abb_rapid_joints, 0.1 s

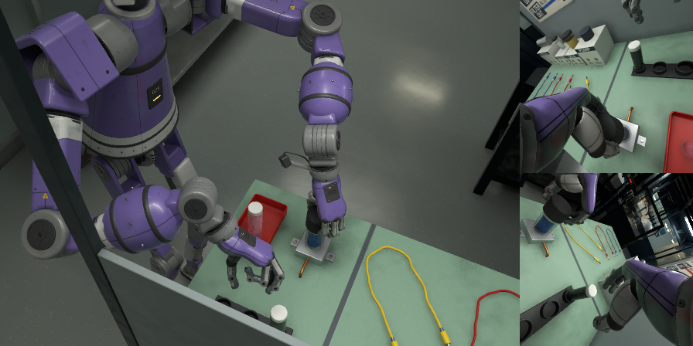R joints 43 46 -34 115 30 -76 4, 497 -229 213, 21 -35 -91, 86 51 0, 53, tips 15 12 124, 24 81 126, 6 81 125, -10 40 66. L joints 94 23 -104 84 70 -55 37, 504 24 149, -21 14 -97, -83 50 26, 52, tips 16 -13 124, 20 -80 125, 4 -81 125, -12 -76 122. Torso joints 523. Base. Camera 771 -612 1137, -36 53 -77, 82 58 1
T_ROB_R: MoveAbsJ [43.0,45.8,-34.4,115.5,30.0,-76.3,4.3], vmax, fine, tool0;
T_ROB_R: g_MoveTo 53.5;
T_ROB_R: Set_thumb [15.0,12.4,124.3];
T_ROB_R: Set_index [24.1,81.1,125.6];
T_ROB_R: Set_middle [6.4,80.8,125.2];
T_ROB_R: Set_ring [-10.0,40.2,65.9];
T_ROB_L: MoveAbsJ [93.9,23.3,-103.7,83.9,70.4,-54.8,37.5], vmax, fine, tool0;
T_ROB_L: g_MoveTo 52.0;
T_ROB_L: Set_thumb [15.6,-13.2,124.3];
T_ROB_L: Set_index [20.5,-79.7,125.3];
T_ROB_L: Set_middle [3.7,-80.8,125.4];
T_ROB_L: Set_ring [-12.4,-75.7,121.8];
Set_torso [523.5];
Set_base [0.0,0.0,0.0];

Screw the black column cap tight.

T_ROB_R: MoveAbsJ [43.0,45.8,-34.4,115.4,30.0,-76.2,4.3], vmax, fine, tool0;
T_ROB_R: g_MoveTo 53.6;
T_ROB_R: Set_thumb [15.3,12.0,124.2];
T_ROB_R: Set_index [24.1,81.0,125.7];
T_ROB_R: Set_middle [6.4,80.5,125.3];
T_ROB_R: Set_ring [-10.0,40.2,66.0];
T_ROB_L: MoveAbsJ [92.5,23.3,-101.7,78.7,85.2,-51.6,-1.3], vmax, fine, tool0;
T_ROB_L: g_MoveTo 36.8;
T_ROB_L: Set_thumb [19.3,-46.6,116.2];
T_ROB_L: Set_index [20.3,-59.7,122.2];
T_ROB_L: Set_middle [4.7,-71.1,124.0];
T_ROB_L: Set_ring [-12.4,-75.5,121.8];
Set_base [-0.1,-0.1,0.0];
